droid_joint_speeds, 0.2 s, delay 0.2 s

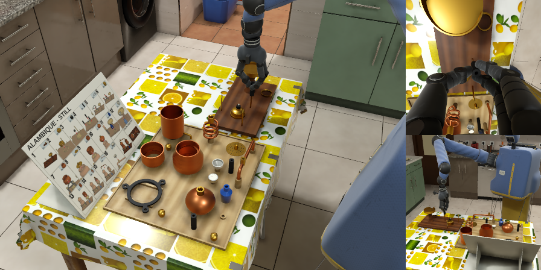R joints 119 37 -126 105 -72 19 -47, 752 -269 142, -5 -7 -100, -94 -35 7, 0, tips 0 -12 176, 15 13 178, -15 8 177. Torso joints 580. Base. Camera -27 792 1046, 52 -53 -67, -71 -71 0

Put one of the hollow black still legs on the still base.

[-0.07, 0.00, -0.01, 0.00, 0.05, -0.07, 0.02, 1.00, 0.000, 0.000, 0.000, 0.000, 0.000, 0.000, 0.000, 0.000, 0.000, 0.000, 0.000, 0.000, 0.00]
